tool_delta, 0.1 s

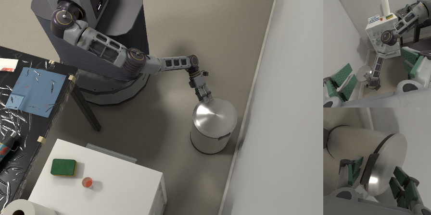R 184 1752 816, 39 61 -69, 31 -79 -52, 78. L -38 1224 1150, -13 41 -90, -98 8 17, 112. Camera 2119, -4 92 40, 100 4 0

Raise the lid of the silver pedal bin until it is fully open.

R500500506500500500500 L500500500
